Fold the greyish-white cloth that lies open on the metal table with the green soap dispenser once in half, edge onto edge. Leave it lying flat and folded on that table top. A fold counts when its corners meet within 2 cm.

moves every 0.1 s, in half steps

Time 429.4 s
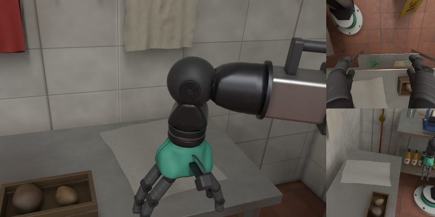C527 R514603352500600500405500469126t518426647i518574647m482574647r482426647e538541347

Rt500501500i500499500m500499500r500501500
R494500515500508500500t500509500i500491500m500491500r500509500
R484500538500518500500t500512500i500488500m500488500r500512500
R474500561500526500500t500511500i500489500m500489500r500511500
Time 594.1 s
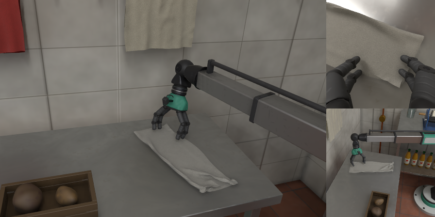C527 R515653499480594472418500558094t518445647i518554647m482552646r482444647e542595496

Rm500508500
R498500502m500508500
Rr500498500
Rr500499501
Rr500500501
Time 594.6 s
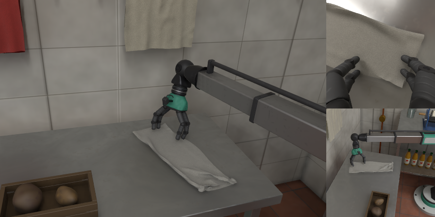C527 R515653499480594472418500558095t518444647i518555647m482557647r482440647e542595496

Rr500501500
Rr500502500
R498490502e498488500
R498474502m500503499r500503500e498472500
R500458500m500499500e500462502
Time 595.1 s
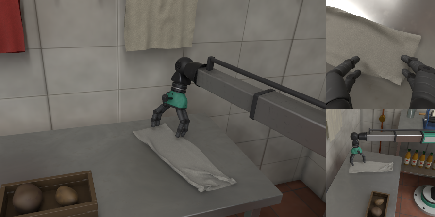C527 R515649500480594472419500558095t518444647i518555647m482560646r482443646e541593496

R502456500m500497500e500456500
R502464500m500496500e500464500
R500480500e500480500
hold
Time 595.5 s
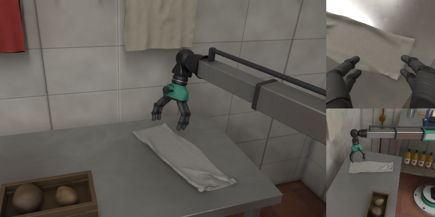C527 R515643500480594472419500558095t518444647i518555647m482556646r482443646e542585496

hold
hold
hold
R497500508500510500500t500501500m500498501r500501501
R496500519500522500500t500505500i500492500m500490501r500510501
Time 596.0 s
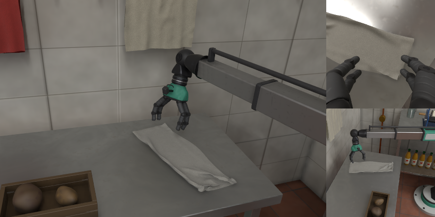C527 R515643500479594473420500561095t518444647i518555647m482556646r482444646e542585497

R495500527500532500500t500502500i500498500m500497500r500503500
R491498529498536502500t500505500i500492500m500492500r500509500
R491498529498538502500t500499500i500502500m500503500r500498500
R493498529500538502500t500499500m500503500
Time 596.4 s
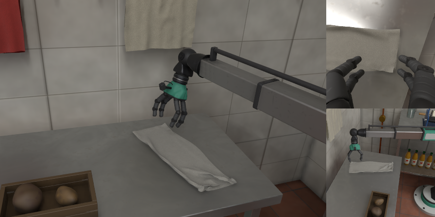C527 R513643507472593478439500579085t518449647i518549647m482549647r482451647e544585499

R493498529500536502500
R493498531500536502500
R493500531500538502500
R493498531500538502500
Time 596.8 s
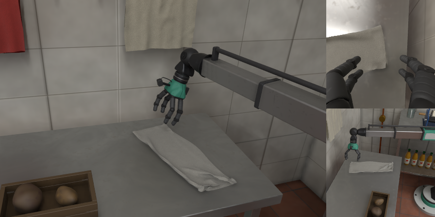C527 R511643514466593487464500593090t518447647i518553647m482553647r482447647e546585501

R493498531498538502500
R495500529498536500500
R494500523500528500500
R496498517502520502500
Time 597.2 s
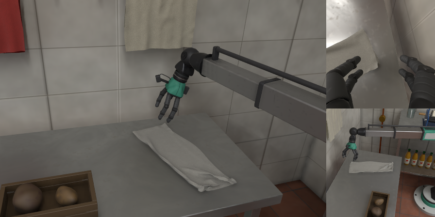C527 R509642520463593496489500599090t518447647i518553647m482553647r482447647e546585502

R499498508500512502500
R500500502500504500500
hold
hold
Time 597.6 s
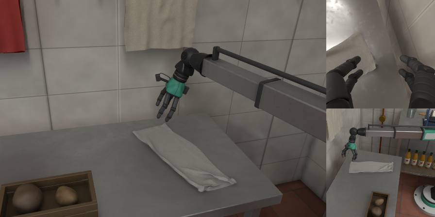C527 R509642521462593498495500600090t518447647i518553647m482553647r482447647e546585501

R500500478
R497500454
R497500438
R497500434
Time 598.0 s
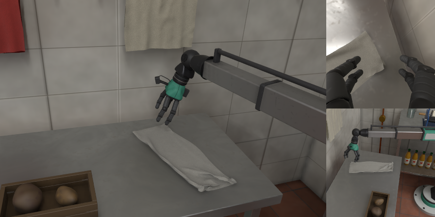C527 R509642513462593498495500600090t518447647i518553647m482553647r482447647e546585493

R498500442
R498500460
R500500482
R499500494
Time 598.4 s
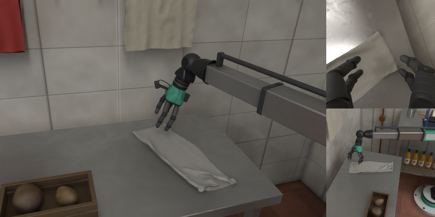C527 R509642503462593498495500600090t518447647i518553647m482553647r482447647e546585484

hold
hold
hold
R500510500e500510500
R500528500e500528500
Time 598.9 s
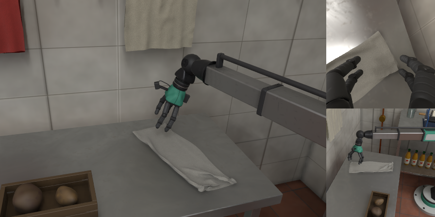C527 R509644503462593498495500600090t518447647i518553647m482553647r482447647e546586484

R500542500e500540500
R500544500e500542500
R500534500e500534500
R500518500e500518500
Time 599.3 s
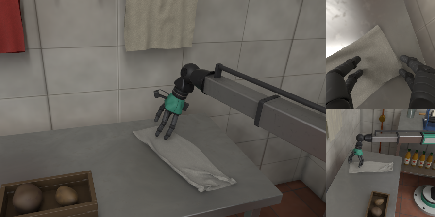C527 R509652503462593498494500600090t518447647i518553647m482553647r482447647e546595484

hold
hold
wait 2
R500498500
R500488500e500488500
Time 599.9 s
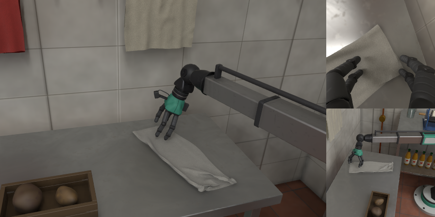C527 R509652503462593498494500600090t518447647i518553647m482553647r482447647e546595484

R500470500e500472500
R500456500e502460500
R500452500e502456500
R500456500e500456500
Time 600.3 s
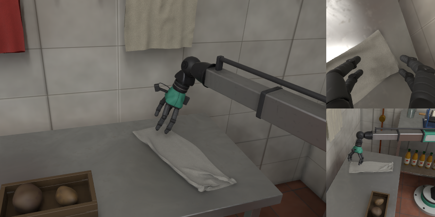C527 R509644503462593498494500600090t518447647i518553647m482553647r482447647e546587484

R500468500e500468500
R500486500
hold
hold
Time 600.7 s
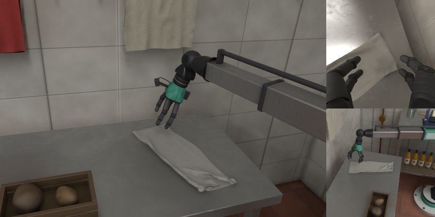C527 R509640503462593498494500600090t518447647i518553647m482553647r482447647e546583484

hold
hold
R521498474t500492500i500508500m500508500r500492500
R543498447500502502500t500485500i500517500m500517500r500483500
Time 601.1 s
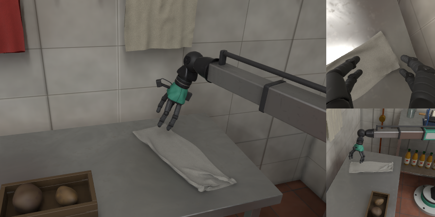C527 R512640499462593498495500600099t518442647i518557647m482557647r482443647e548583482

R557496428t500484501i500520500m500520500r500480500
R564498419500502502500r500486499
R567498414500504502500t500493499
R567498412500504502500t500495499
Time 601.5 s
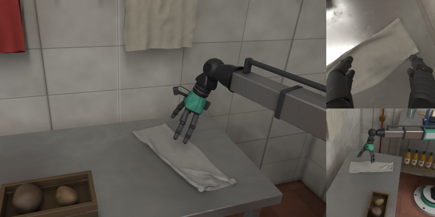C527 R526639482460592499497499600126t518427647i518574647m482575647r482426647e563583464

R565500415498502502500t500498499
R567498414498502502500
R565498415500504502500
R565498413500504502500
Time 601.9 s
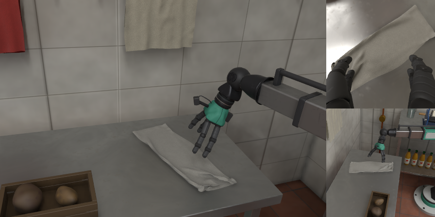C527 R541639462459591500500499600126t518426647i518574647m482575647r482426647e578583444

R565498415498502502500
R567498414498502502500
R567498414500504502500
R563498417500504502500
